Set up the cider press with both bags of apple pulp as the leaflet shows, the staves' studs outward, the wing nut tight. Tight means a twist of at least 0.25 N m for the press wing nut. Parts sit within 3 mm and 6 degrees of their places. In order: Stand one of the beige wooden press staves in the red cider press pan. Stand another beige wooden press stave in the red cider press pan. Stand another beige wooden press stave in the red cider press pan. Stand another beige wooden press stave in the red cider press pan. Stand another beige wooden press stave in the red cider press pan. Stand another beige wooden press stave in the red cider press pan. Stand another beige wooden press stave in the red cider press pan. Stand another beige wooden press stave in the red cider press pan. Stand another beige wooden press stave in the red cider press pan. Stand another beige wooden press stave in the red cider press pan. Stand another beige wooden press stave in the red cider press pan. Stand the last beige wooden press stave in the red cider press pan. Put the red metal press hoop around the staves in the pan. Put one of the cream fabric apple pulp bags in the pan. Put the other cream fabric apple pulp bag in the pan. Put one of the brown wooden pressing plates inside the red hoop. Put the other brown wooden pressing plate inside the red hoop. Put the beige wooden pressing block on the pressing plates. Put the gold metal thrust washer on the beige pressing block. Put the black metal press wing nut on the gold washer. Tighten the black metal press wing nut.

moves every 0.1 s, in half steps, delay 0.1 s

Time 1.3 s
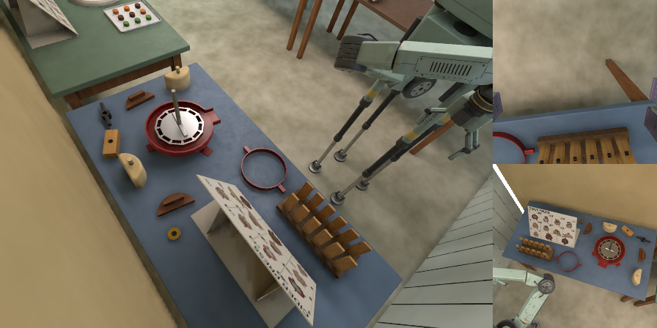C560 R654632355500600500550500413120e591608408

hold
B503499500
B509497500
B518493499
B528489499
B536486499
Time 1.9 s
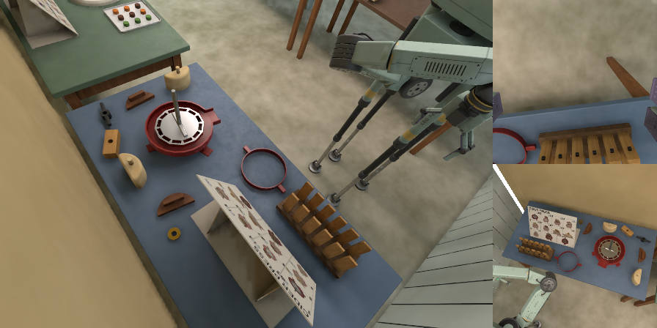C560 R647632354500600500550500413120e583608407

B544484498
B550482498
B555480498
B559478498
B562477497
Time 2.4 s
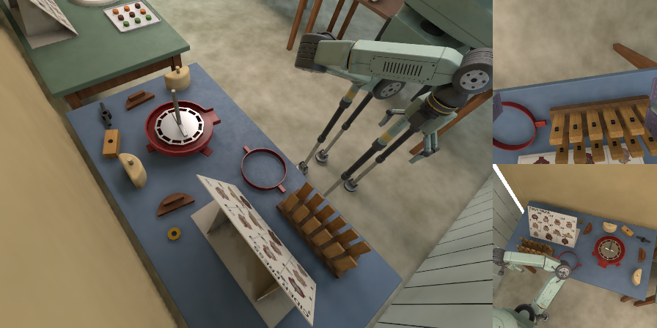C560 R620632350500600500549500413120e560608404

B562477497
B564476498
B562477498
B558479498
B553480498
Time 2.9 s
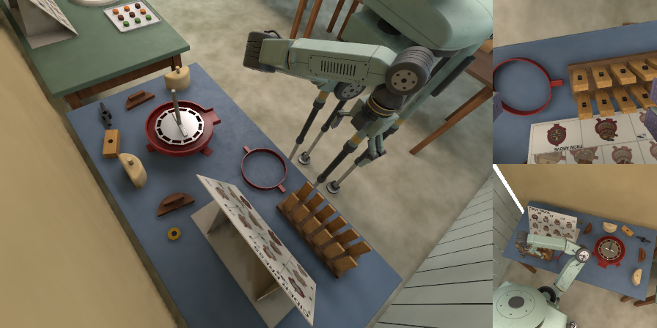C560 R582632345500600500548500413120e523608399

B548482498
B541485498
B534487499
B527490499
B518494499
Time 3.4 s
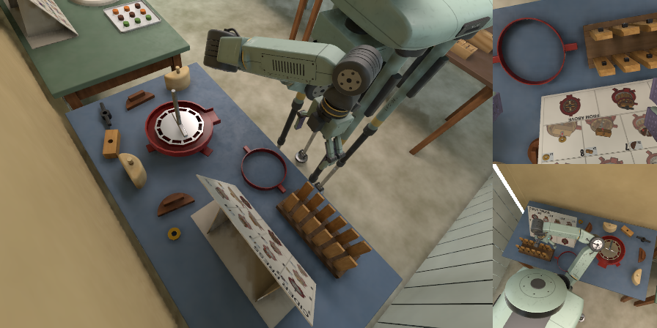C560 R555632341500600500548500412120e494608396

B509497500
hold
hold
hold
hold
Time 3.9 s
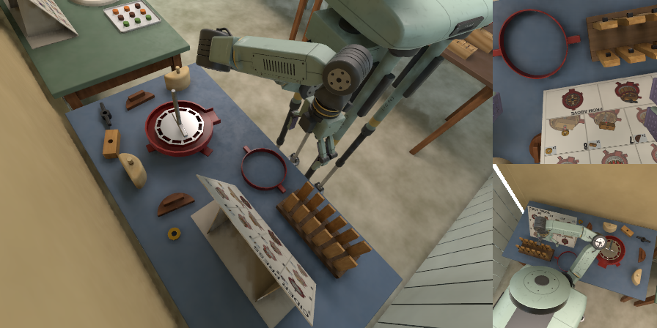C560 R554632341500600500548500412120e492608395

R501490496500510500460e509474513
R504484489500526500460e514458518
R508494480500546500460
R509512472500564500500
R510524466500578500500e519464502
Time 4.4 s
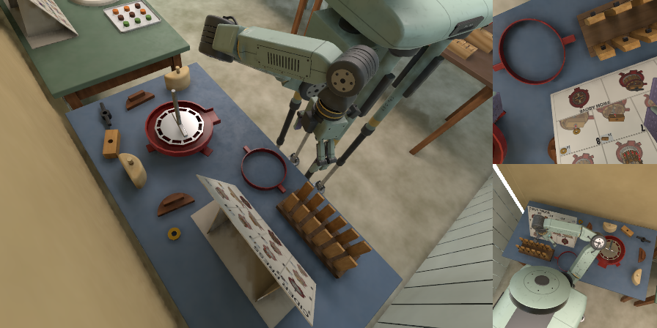C560 R555631337500600501516501401116e495598398

R511528463498584500460e511488484
R513536461498586500460e504512467
R511548463498584498460e499522465
R510568466498580498460e493536465
R508582470500570500460e492534469
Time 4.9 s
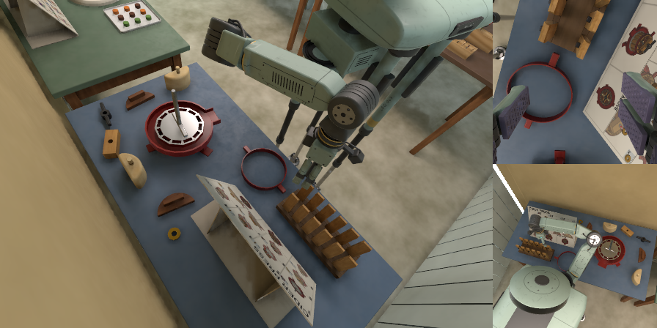C560 R558643327500600500441500419073e496601390

R506588476500552500460e494528479
R503578485498530500467e489538484
R501556496498512500500e485546487
R502536500e487540488
R502518500
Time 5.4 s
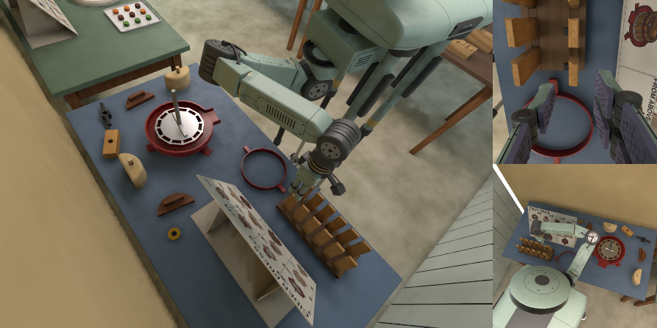C560 R559662323500600501422500438030e494611385

R502508500
hold
hold
hold
R500522500
R500544500
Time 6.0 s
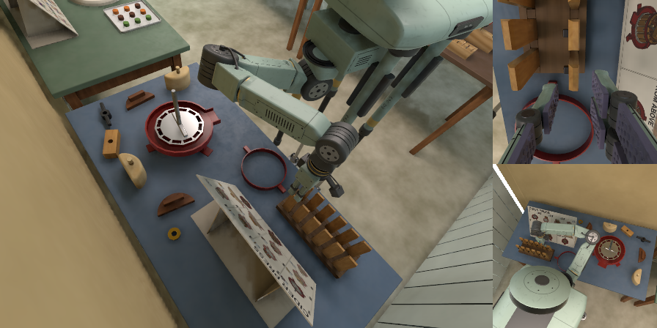C560 R559663323500600500422500438030e493612384

R502558500
R502558502
R500546502498500498500
R500528500
R500516500
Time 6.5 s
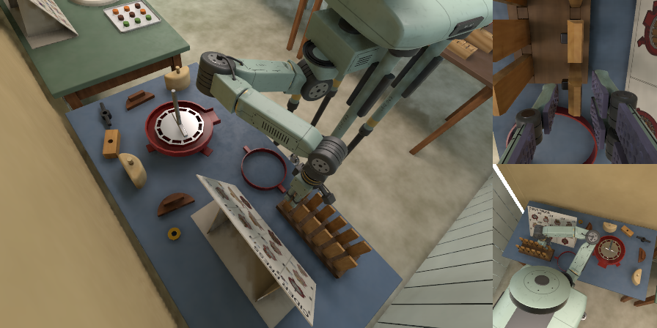C560 R559677323500600500422500438030e492618384

R500508498500502500470
hold
R500500500500500500500
hold
hold
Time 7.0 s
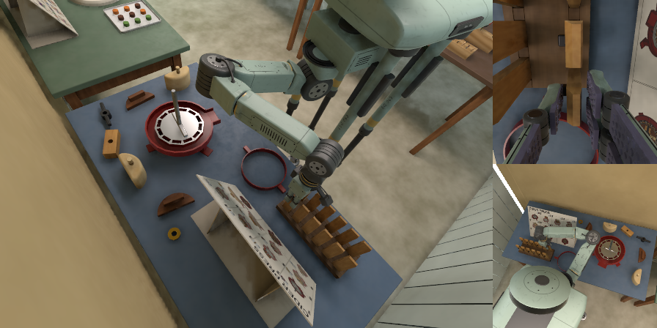C560 R559679323500600500422500438014e492618384

hold
hold
hold
R500496500
R498482500
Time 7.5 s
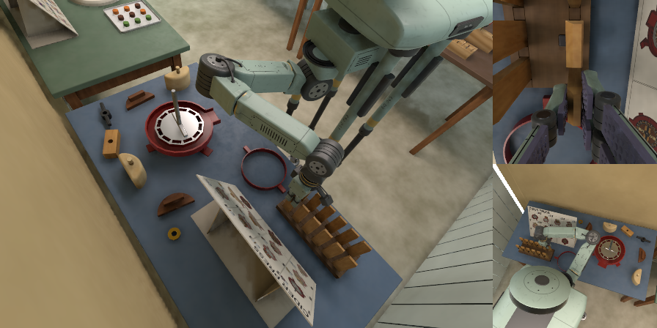C560 R559679323500600500422500438011e492618384

R498466500
R498458500
R495452503500504500500
R472444514500516500500
R446438527500532500500
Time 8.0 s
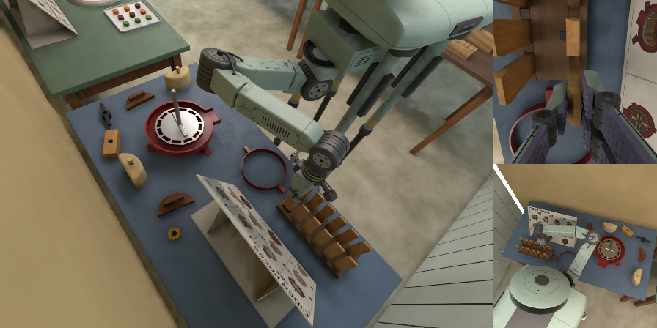C560 R558668324500600499420500440011e492613388

R420444540500550500500
R402460550502564500500
R393474558502570500500e486492615
R390482560502570502500
R388486561502570502500
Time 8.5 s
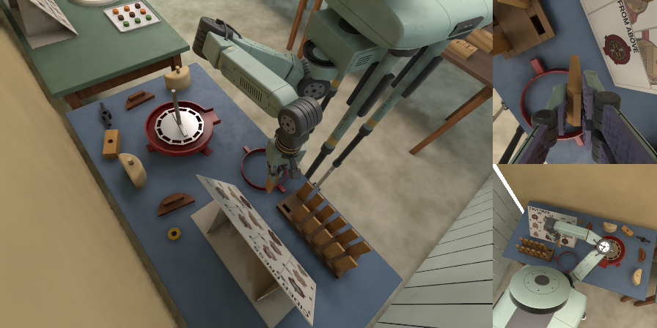C560 R533656337501600499401501490011e488608417

R387488559502572502500
R391488558500572500500
R389488559500572502500
R391490558502570502500
R390492560502572502500
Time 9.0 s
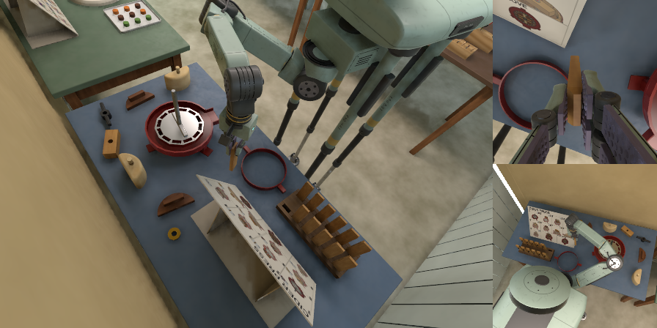C560 R503653353500600499416501555011e493606444

R388492561500572502500
R388492561500570502500
R388494561500572502500
R393498558500570502500e513498524
R408504549500560502500
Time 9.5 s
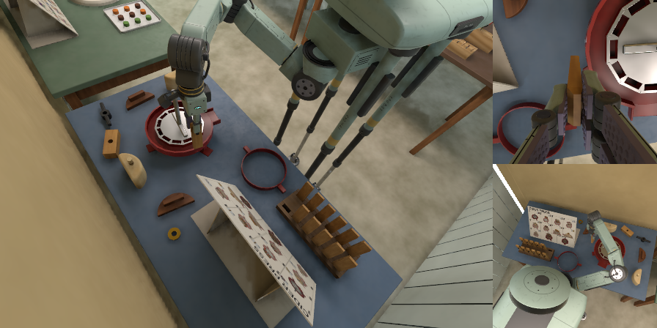C560 R473651370500600500470501595011e499605456

R423510542500548502500
R450518526502530502500
R478522511500514500500
R494518501
R500510500500500502500
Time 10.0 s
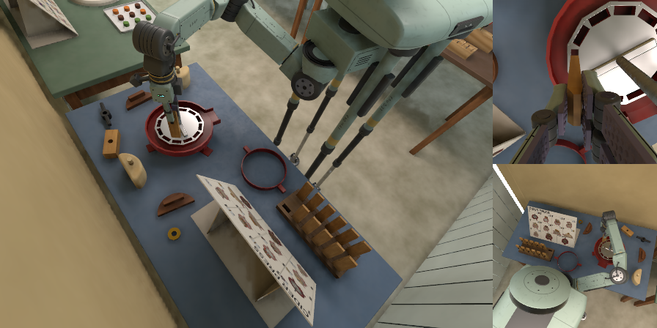C560 R458655378500600500502500600011e499606458

hold
hold
hold
R500502498
R500506498
R498510500
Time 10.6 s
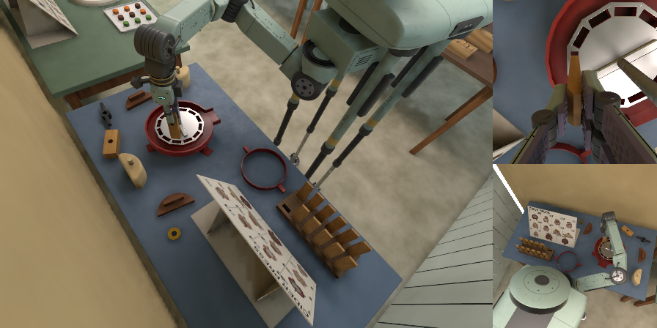C560 R458656378500600500501500600011e499606458

R498512500
R498512500500500498500
R500510498
R500510498502500500500
R498510498
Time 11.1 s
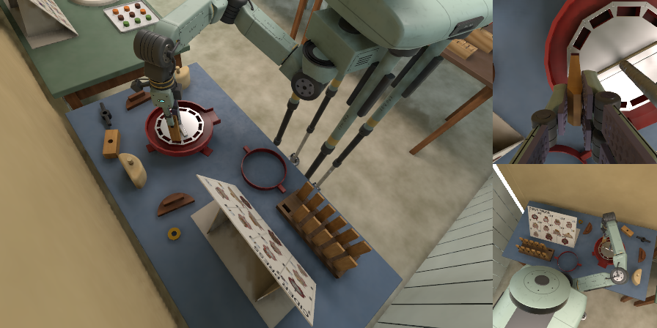C560 R458659377501600500501500600011e498608457

R498510500
R498510500
R500512500
R500512500
R500510500
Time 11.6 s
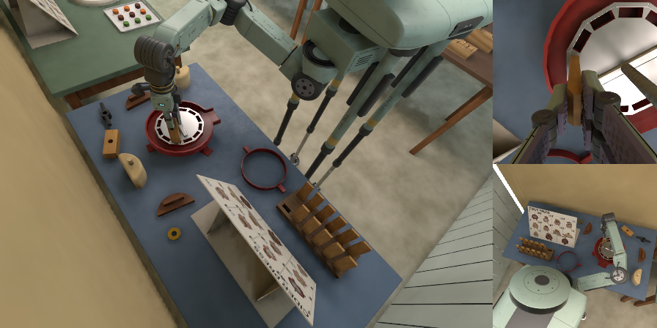C560 R458662377501600501501499600011e498609457

R500510500
R500512500
R500512500
R500510500
R500508500
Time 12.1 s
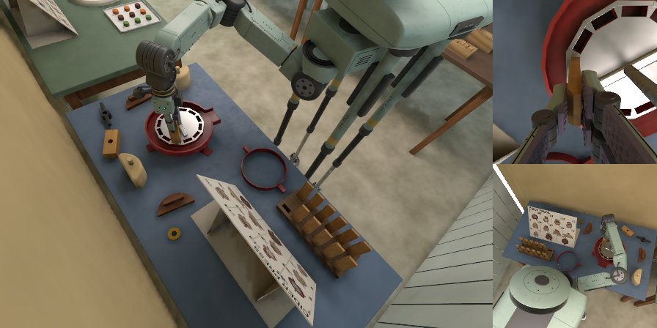C560 R458665377501600501501499600011e497610458

hold
hold
R498502500500500500515
R498502500500500500514
hold
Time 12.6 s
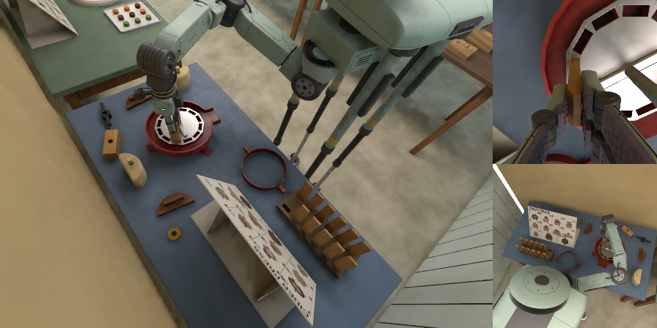C560 R457666377500600501501499600015e497611458

hold
hold
hold
R500490500
R500464500
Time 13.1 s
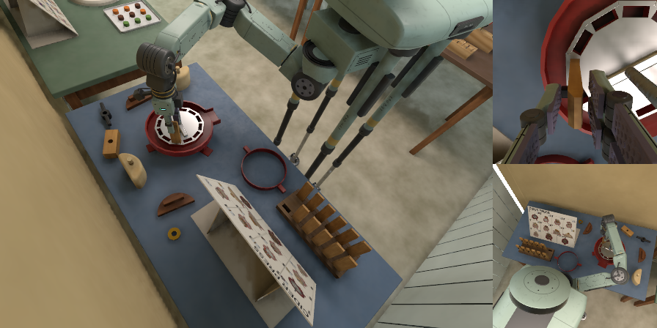C560 R457666377500600501501499600025e497610458

R504446497500498500505
R513448493500492500500
R534458485500480500500
R570474472500462498500
R598490460500446498500
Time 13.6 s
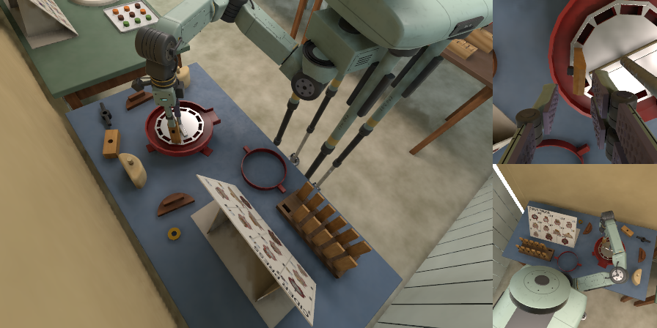C560 R463654375500600500490500599030e499605456

R612500456500438500500
R621504452500432500500
R621504452500432498500
R617506454500434498500
R622508456500432498500e474514450
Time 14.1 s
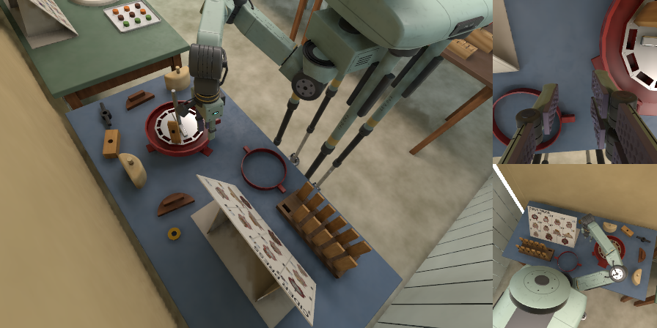C560 R494654362500600501435499576030e496605450

R620510456500432498500
R619510454500432498500
R621508452500432498500
R619506454500434498500
R624506455499432496500
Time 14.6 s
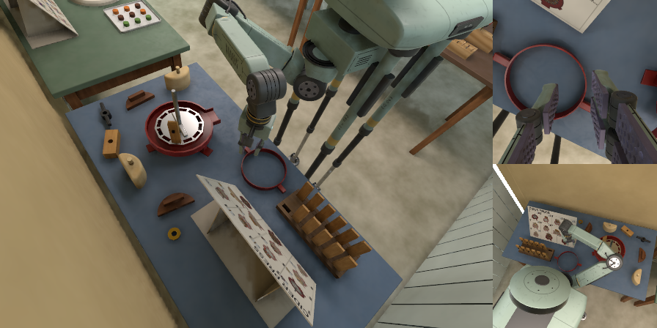C560 R527656350499600501402499521030e490606428

R622506456500434498500
R624508455500434498500
R621512454500434498500e518502364
R613518455500436498500e520534353
R594528461500446498500e522548371
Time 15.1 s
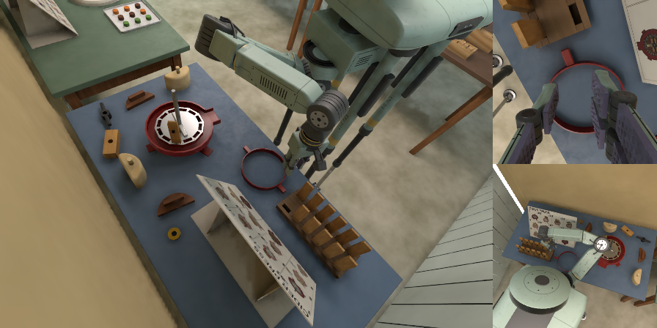C560 R561658338499600501409499459030e493607392

R568534470500460498500e519536413
R536530485498480498500
R515524493498492498500
R502516498
R500508500
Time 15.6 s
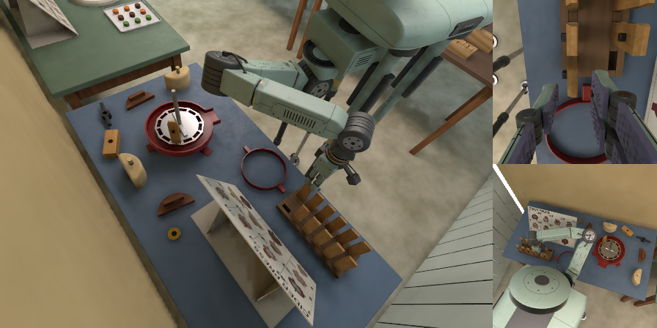C560 R573665333499600500422500438030e496612379

hold
hold
R498518502500502500500
R497536507
R497546507500502498500
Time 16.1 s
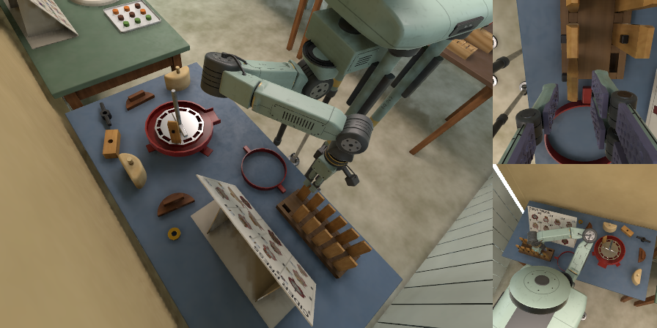C560 R573669333500600500422500438030e495614379

R498546502
R500534502
R502522502
R502512500
R500506500500500500470
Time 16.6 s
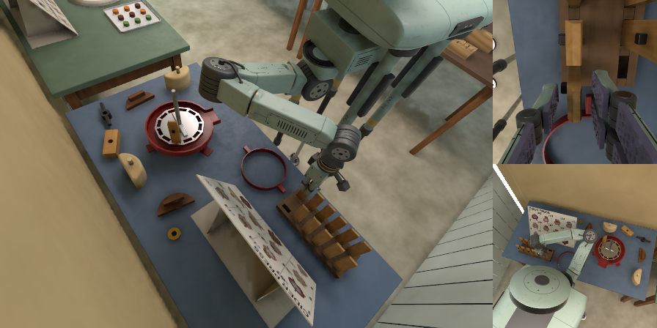C560 R573678334500600500421500439030e494617379

R500502500
hold
hold
hold
hold
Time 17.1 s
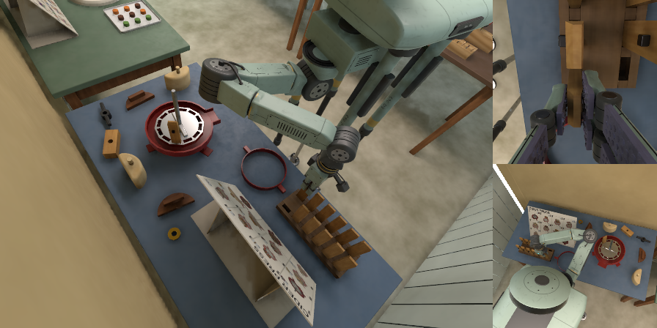C560 R573679334500600500421500439012e494618379

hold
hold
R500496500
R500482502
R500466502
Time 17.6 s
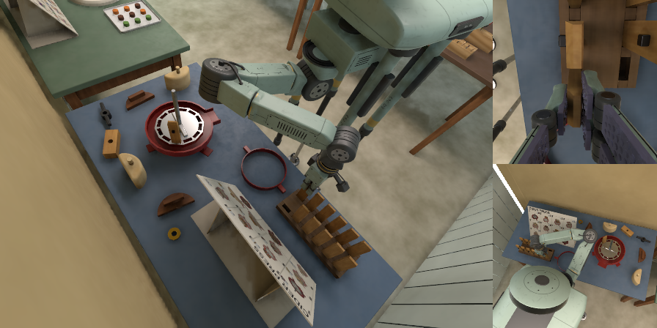C560 R573678334501600500421500439011e494617379

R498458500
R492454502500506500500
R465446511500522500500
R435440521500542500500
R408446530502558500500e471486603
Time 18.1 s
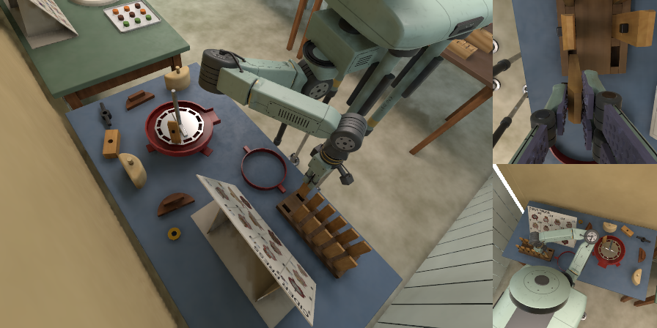C560 R570667335500600499417500445013e493612384

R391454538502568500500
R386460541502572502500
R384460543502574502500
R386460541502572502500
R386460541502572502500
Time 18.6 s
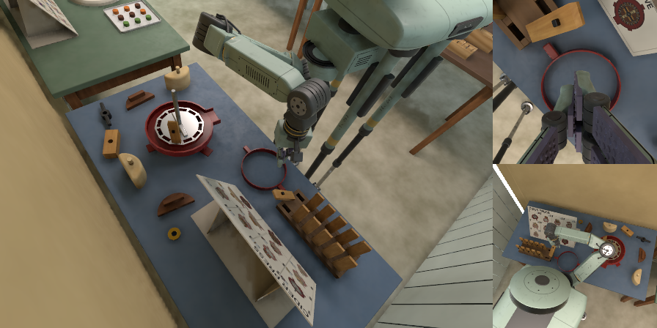C560 R538652347501600499401501511000e489608424

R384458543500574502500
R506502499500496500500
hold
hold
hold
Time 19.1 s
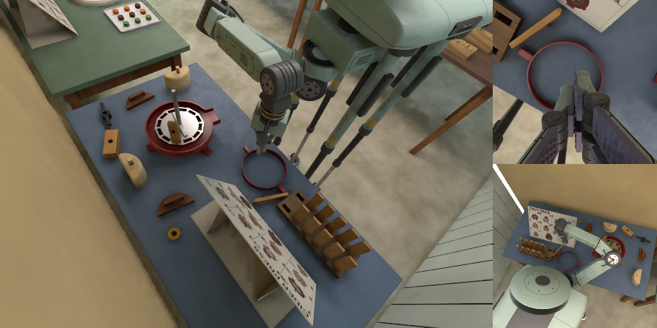C560 R530649349501600500405501530000e490607429

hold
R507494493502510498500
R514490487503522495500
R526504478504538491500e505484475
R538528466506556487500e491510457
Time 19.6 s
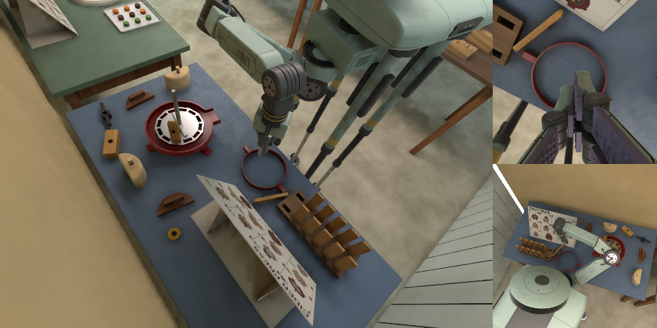C560 R531648348503600501409503541000e491604426

R547550458511572484500e486524442
R550566455515578483530e486532438
R547582460515570485500e490528447
R544600463514564487500e493524454
R531610473513548491500e493528463
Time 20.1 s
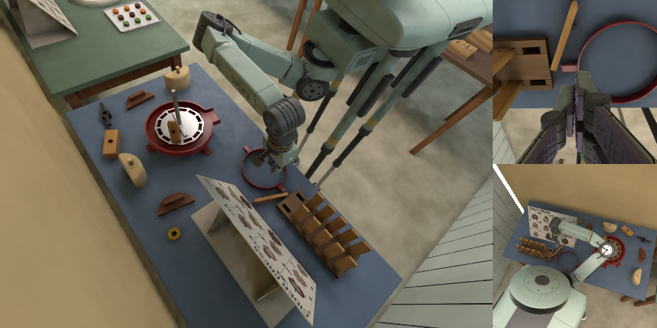C560 R543662338518598506448505585002e488609413

R519608484509532494500e492534471
R511598492504520497500e491534484
R503578495500510498500e492530491
R502552498e495522495
R502532500e497516496
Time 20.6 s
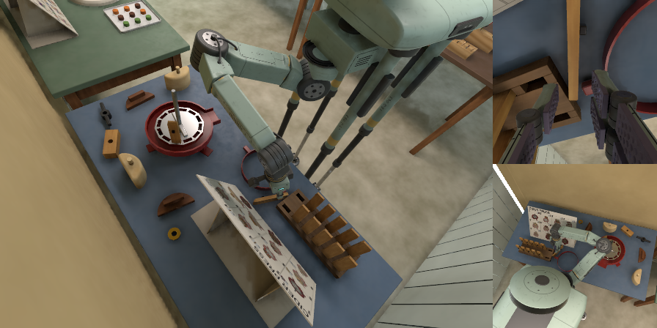C560 R548691334526596507475499597030e486619405

R500516500e498510498
R500508500
hold
hold
hold
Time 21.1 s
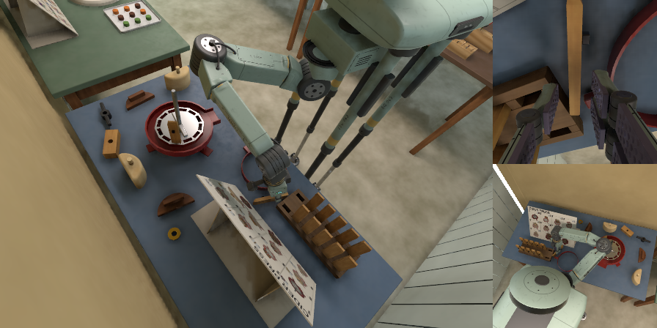C560 R548694333525596507474500597030e485620405

R496514501500500502500
R494530499
R496536499
R498532498
R500526500
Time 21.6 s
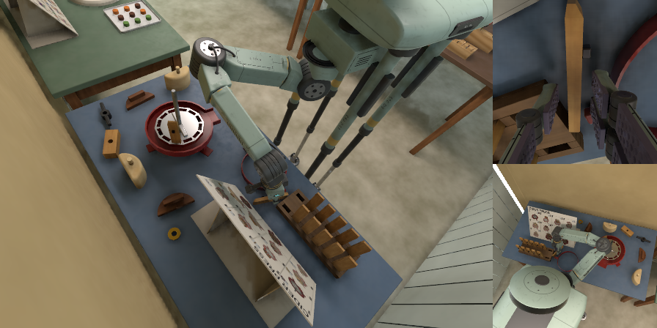C560 R547701333525597507474499597030e485623404

R500518500
R500510500
R500506500500500500470
hold
hold
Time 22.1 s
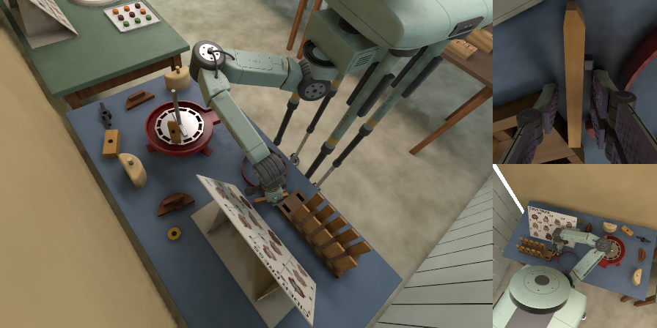C560 R547704333525597507474499597024e485624403

hold
hold
hold
hold
hold
